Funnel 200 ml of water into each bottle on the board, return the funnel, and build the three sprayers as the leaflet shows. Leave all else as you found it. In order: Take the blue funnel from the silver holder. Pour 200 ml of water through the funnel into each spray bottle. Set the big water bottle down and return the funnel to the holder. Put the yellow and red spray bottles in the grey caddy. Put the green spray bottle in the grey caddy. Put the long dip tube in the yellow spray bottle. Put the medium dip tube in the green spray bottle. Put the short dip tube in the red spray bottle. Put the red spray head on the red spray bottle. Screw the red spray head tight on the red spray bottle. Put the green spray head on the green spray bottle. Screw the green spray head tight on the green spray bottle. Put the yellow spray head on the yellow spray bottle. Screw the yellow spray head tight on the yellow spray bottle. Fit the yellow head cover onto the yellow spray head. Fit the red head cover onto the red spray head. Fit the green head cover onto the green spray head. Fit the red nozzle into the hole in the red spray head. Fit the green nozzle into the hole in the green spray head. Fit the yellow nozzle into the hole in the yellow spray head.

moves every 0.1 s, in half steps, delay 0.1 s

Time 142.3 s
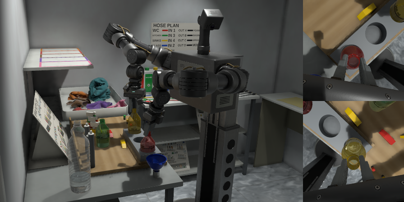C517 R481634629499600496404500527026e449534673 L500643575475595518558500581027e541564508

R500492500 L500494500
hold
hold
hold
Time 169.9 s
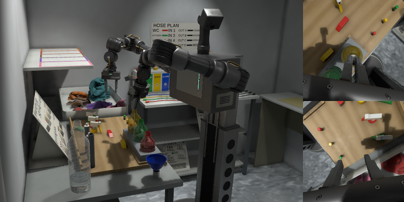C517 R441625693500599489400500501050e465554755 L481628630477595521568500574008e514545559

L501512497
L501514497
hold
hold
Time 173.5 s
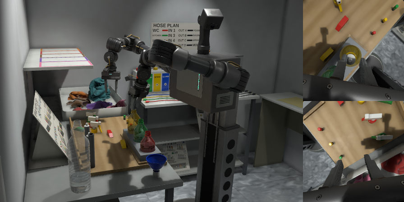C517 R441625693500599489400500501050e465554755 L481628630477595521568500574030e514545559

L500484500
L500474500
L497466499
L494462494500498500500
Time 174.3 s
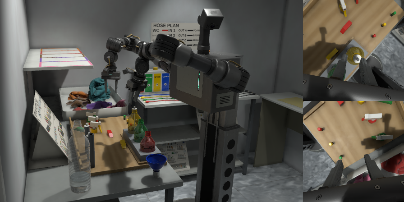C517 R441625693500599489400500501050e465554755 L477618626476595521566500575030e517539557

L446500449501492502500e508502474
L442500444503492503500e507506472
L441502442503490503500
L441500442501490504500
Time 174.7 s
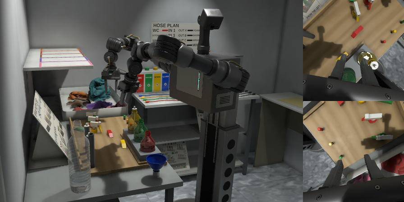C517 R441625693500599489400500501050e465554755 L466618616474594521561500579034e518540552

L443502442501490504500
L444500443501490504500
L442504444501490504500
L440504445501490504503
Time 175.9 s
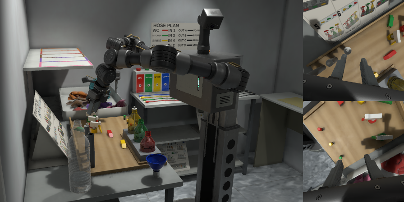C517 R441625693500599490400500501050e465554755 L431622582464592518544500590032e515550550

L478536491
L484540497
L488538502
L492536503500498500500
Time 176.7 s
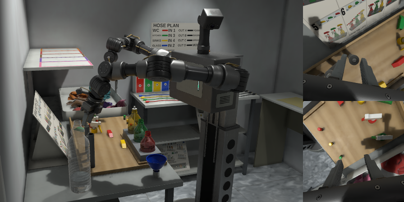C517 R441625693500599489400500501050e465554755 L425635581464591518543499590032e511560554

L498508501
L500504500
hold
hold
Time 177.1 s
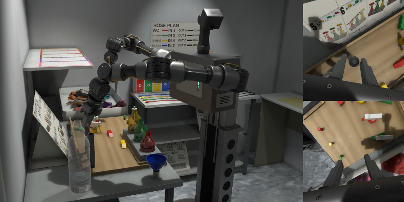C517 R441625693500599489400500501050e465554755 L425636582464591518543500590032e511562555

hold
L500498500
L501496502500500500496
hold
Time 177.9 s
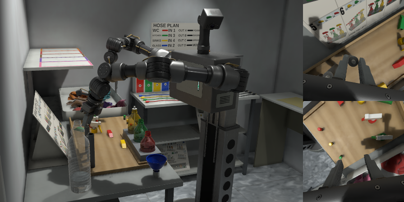C517 R441625693500599489400500501050e465554755 L425636582464591518543500590024e511561555

hold
L500500500500500500496
hold
L500500500500500500496
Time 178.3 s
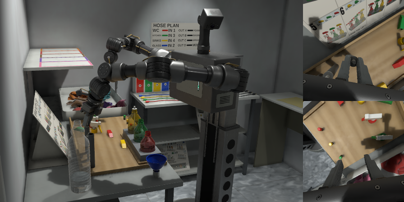C517 R441625693500599489400500501050e465554755 L425636582464591518543500590016e511561555

hold
L502500499500500500497
hold
L499500498500500500497
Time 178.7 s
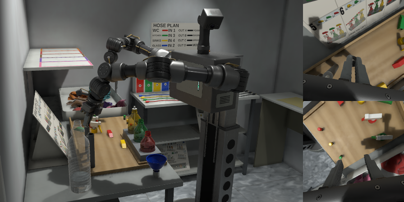C517 R441625693500599489400500501050e465554755 L425636582464591518543500590009e511561555

hold
hold
hold
hold
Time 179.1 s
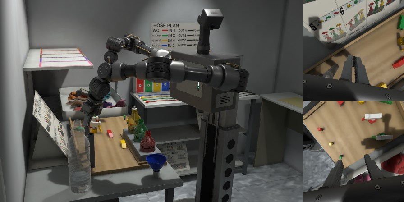C517 R441625693500599489400500501050e465554755 L425636582464592518543499590008e511561555

L499498498
L499494498
L499488498
L500482500
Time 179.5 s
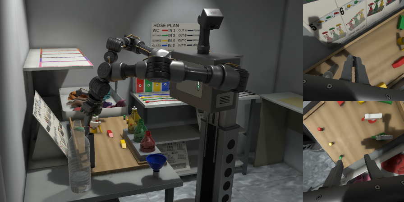C517 R441625693500599489400500501050e465554755 L425635582464592518543499590008e511561555

L502474499
L502468499e506472500
L502458499
L499448498
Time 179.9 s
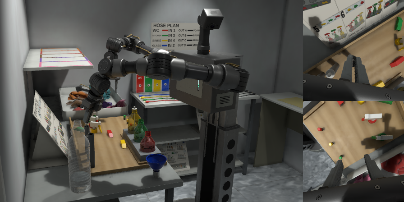C517 R441625693500599490400500501050e465554755 L425630582464591518543500590008e511558555

L500438500
L500432500
L502426499
L502422499
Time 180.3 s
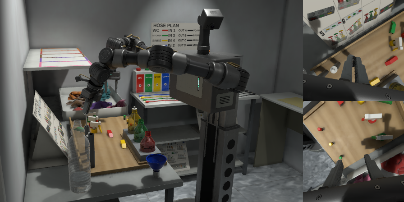C517 R441625693500599489400500501050e465554755 L425617582464591518543500590008e512551557

L502424499
L503426503
L510434505
L520442508500502500500
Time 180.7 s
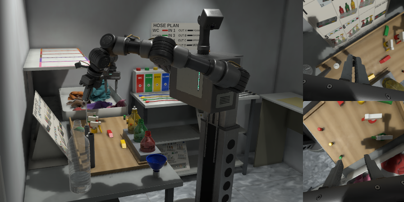C517 R441625693500599489400500501050e465554755 L426600582464591518543500590008e515540562

L534456511
L545468514500504500500e528460460
L560480519500506500500
L571490522500506500500
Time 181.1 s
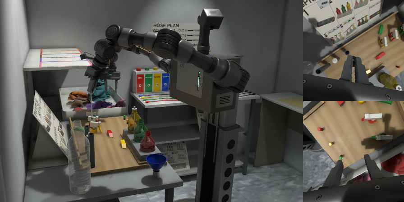C517 R441625693500599489400500501050e465554755 L433594585464591518545500589008e519535557

L578496523500508500500
L579498525500508500500
L578500523502508499500
L581500525501506497500e532488457
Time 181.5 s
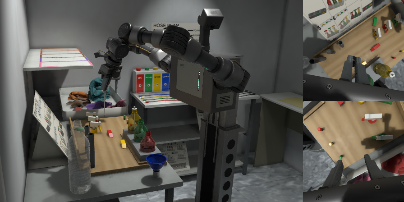C517 R441625693500599489400500501050e465554755 L448593590464591519549501587008e526530545

L583500524501508497500e529486462
L583500526499508498500e529488467
L583500526500508500500e525492470
L583502524499506498500e524492472
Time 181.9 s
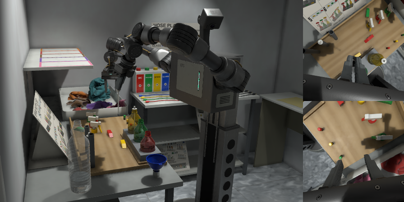C517 R441625693500599489400500501050e465554755 L465592595465591521553501585008e532528536

L578502521501506497500e522492477
L571504522501506497500
L562508519
L552510516499504498500
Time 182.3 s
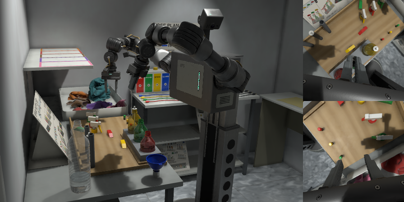C517 R441625693500599489400500501050e465554755 L480593599466591523557500582008e536527532

L543512513
L533512510
L524512508
L517508507
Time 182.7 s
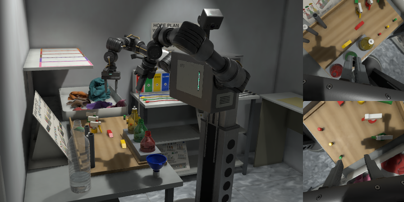C517 R441625693500599489400500501050e465554755 L489596602467592523558500582008e537526530

L512506504
L508504504
hold
hold
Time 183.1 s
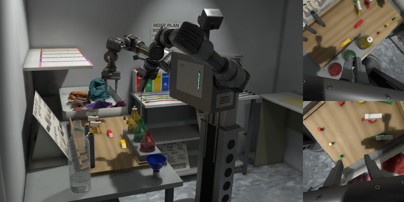C517 R441625693500599489400500501050e465554755 L490596603467592523558500582008e537527530

hold
L500502500
L500508500
L499516498502502499500
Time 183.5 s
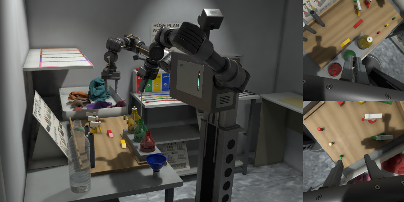C517 R441625693500599489400500501050e465554755 L490597603467592523558500582008e537527530

L499522498
L497530499
L498538501
L498548501e484526497
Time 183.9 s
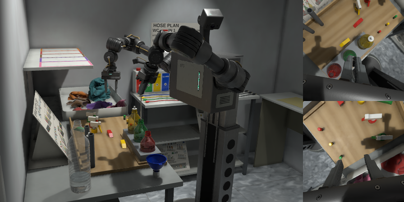C517 R441625693500599490400500501050e465554755 L490602602468592524558499581008e535530529

L500554500501500502500e483530495
L500562500
L500566500
L500566500
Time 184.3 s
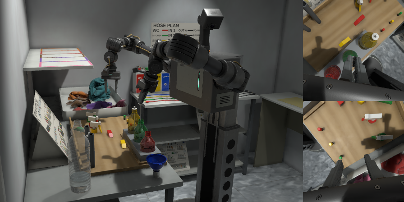C517 R441625693500599489400500501050e465554755 L490613603467591524558499581008e532537529

L500562500
L501552502
L503544501
L502532499
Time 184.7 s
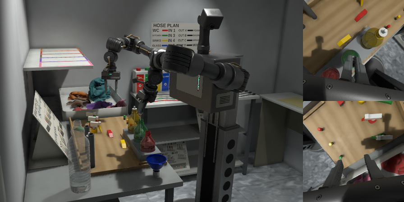C517 R441625693500599489400500501050e465554755 L489625603467591524558499581008e527546529

L500524500
L500514500
L502508499
hold
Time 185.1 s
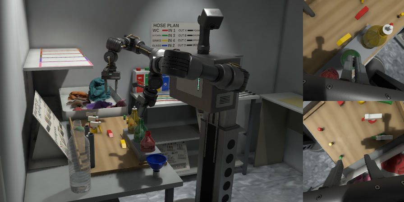C517 R441625693500599489400500501050e465554755 L490630603467591524558499581008e525551529

L499500498
hold
hold
hold
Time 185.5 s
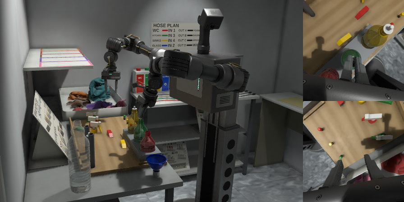C517 R441625693500599489400500501050e465554755 L489630603467591524558499581008e526551528

hold
L502504499
L502506499
L502508499
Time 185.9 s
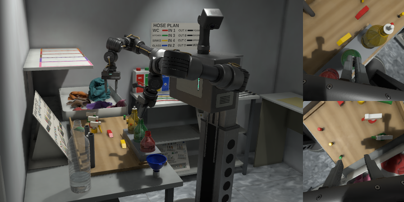C517 R441625693500599489400500501050e465554755 L490631603467591524558499581008e525551528

L502508499
L502508499
L503508501499500498500
L503508501
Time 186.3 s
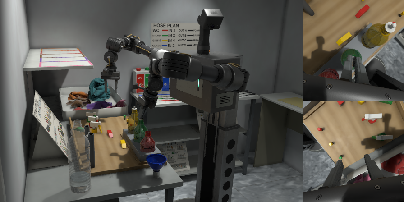C517 R441625693500599489400500501050e465554755 L490632603467591524558499581008e525553528

L503508501
L502508499
L502506499
L500500500
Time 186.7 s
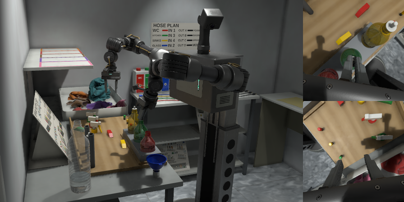C517 R441625693500599489400500501050e465554755 L490633603467591524558499581008e525553529

hold
L500500500
hold
hold
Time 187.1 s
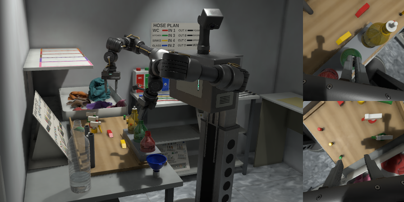C517 R441625693500599489400500501050e465554755 L490633603468592524558499581008e525553529

hold
L500500500500500500522
hold
hold
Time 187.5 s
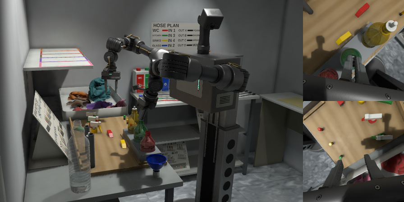C517 R441625693500599489400500501050e465554755 L490633603468592524558499581013e525553529

hold
L501500497
hold
hold
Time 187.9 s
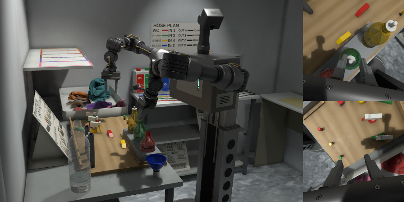C517 R441625693500599489400500501050e465554755 L490633603468592524558499581030e525553529

hold
L500496500
L500492500
L500482500
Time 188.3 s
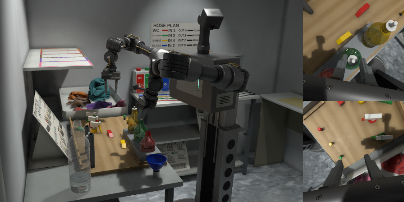C517 R441625693500599489400500501050e465554755 L490633603468592524558499581030e525553529

L499474498
L497466497
L492462494500498500500
L481466488
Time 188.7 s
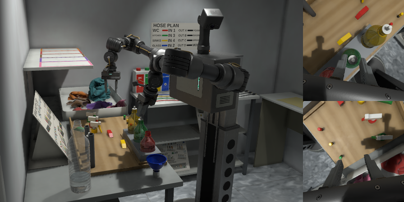C517 R441625693500599489400500501050e465554755 L489626602468592524558499581030e527548528

L469474479499496498500
L456486467499496498500
L445494458499494498500
L438500452499494498500
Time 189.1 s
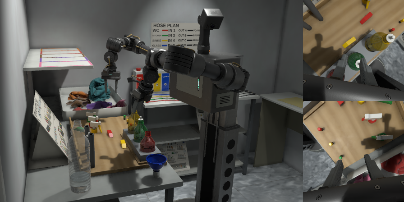C517 R441625693500599489400500501050e465554755 L483623597468592523556499583030e528547527

L436502451497494499505e502504495
L431502448497494499500e500502500
L431500448497492499500e497504503
L429500449e492506507
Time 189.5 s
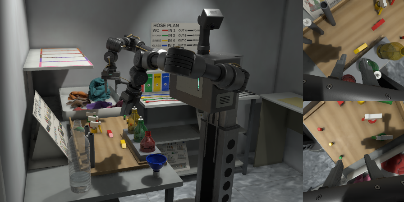C517 R441625693500599489400500501050e465554755 L468623586469593520552499585035e529549526

L429504449498494501500e489506510
L429504449497492499500
L429504449497492499500
L430504453497492499503
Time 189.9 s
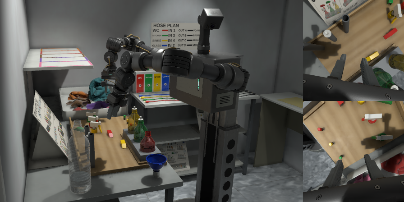C517 R441625693500599490400500501050e465554755 L455624576469593518548499588035e526549528

L432504452
L437506454499494498500
L443510459500494500496
L451518469498494501500
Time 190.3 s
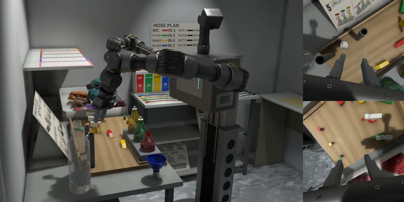C517 R441625693500599490400500501050e465554755 L441625567470594516545499589038e522552534

L462524477
L475534490
L486540496498498501500
L491540503
